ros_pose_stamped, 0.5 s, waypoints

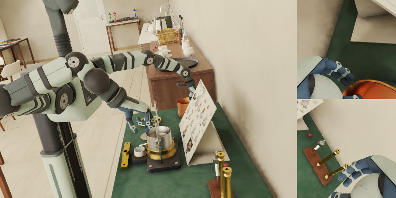R 455 -367 381, 0 0 -100, 91 42 0, 19, tips 13 23 104, 20 55 105, 5 55 105, -8 34 55. L 514 536 77, -28 9 -96, -91 29 29, 26, tips 12 -20 104, 20 -59 105, 5 -59 105, -9 -34 55. Base. Camera 708 -1109 759, -26 90 -34, 96 22 -15
right_pose: {position: {x: 0.4548, y: -0.3670, z: 0.3808}, orientation: {x: -0.536, y: -0.844, z: -0.001, w: 0.002}}
right_gripper: {position: 0.0190}
right_thumb: {thumb_x: 0.0125, thumb_y: 0.0234, thumb_z: 0.1044}
right_index: {index_x: 0.0201, index_y: 0.0551, index_z: 0.1049}
right_middle: {middle_x: 0.0050, middle_y: 0.0549, middle_z: 0.1049}
right_ring: {ring_x: -0.0082, ring_y: 0.0335, ring_z: 0.0553}
left_pose: {position: {x: 0.5143, y: 0.5358, z: 0.0774}, orientation: {x: 0.582, y: -0.800, z: -0.117, w: 0.088}}
left_gripper: {position: 0.0260}
left_thumb: {thumb_x: 0.0125, thumb_y: -0.0204, thumb_z: 0.1042}
left_index: {index_x: 0.0196, index_y: -0.0587, index_z: 0.1053}
left_middle: {middle_x: 0.0052, middle_y: -0.0593, middle_z: 0.1053}
left_ring: {ring_x: -0.0087, ring_y: -0.0340, ring_z: 0.0554}
base: {forward: 0.0000, left: 0.0000, turn_left: 0.000}

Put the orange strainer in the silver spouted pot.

right_pose: {position: {x: 0.4548, y: -0.3669, z: 0.3808}, orientation: {x: -0.536, y: -0.844, z: -0.001, w: 0.002}}
right_gripper: {position: 0.0193}
right_thumb: {thumb_x: 0.0125, thumb_y: 0.0235, thumb_z: 0.1044}
right_index: {index_x: 0.0202, index_y: 0.0554, index_z: 0.1050}
right_ring: {ring_x: -0.0082, ring_y: 0.0335, ring_z: 0.0554}
left_pose: {position: {x: 0.5142, y: 0.5361, z: 0.0771}, orientation: {x: 0.582, y: -0.800, z: -0.117, w: 0.088}}
left_gripper: {position: 0.0148}
left_thumb: {thumb_x: 0.0126, thumb_y: -0.0256, thumb_z: 0.1042}
left_index: {index_x: 0.0196, index_y: -0.0517, index_z: 0.1054}
left_middle: {middle_x: 0.0052, middle_y: -0.0523, middle_z: 0.1053}
left_ring: {ring_x: -0.0087, ring_y: -0.0333, ring_z: 0.0555}
